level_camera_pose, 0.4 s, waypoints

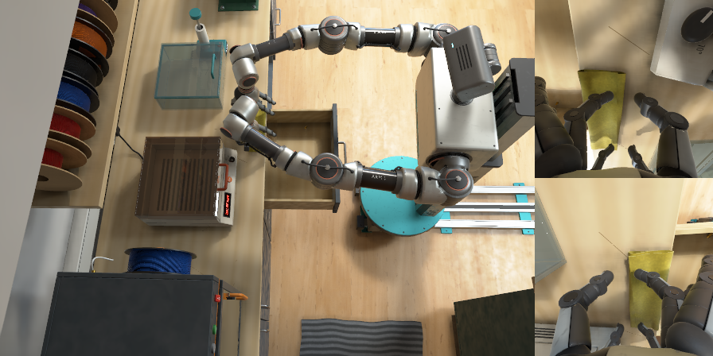R -172 1401 812, -9 100 0, 100 9 -3, 29, tips 0 -24 145, 23 102 129, 0 23 146, -23 99 133. L -171 1400 672, -8 100 0, -100 -8 3, 29, tips 0 24 145, 23 -102 129, 0 -23 147, -23 -102 129. Base. Camera 2313, -6 94 35, 100 7 0
R457850453491600500600509497029t500500500i500500500m500500500r500500500 L457850418492600500400492503029t500500500i500500500m500500500r500500500 B500500500

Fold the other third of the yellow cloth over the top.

R462845453476597501597524497018t500504500i500499501m500496499r500503497 L461844418476597500403476503027t500499499i500501501m500501500r500501501
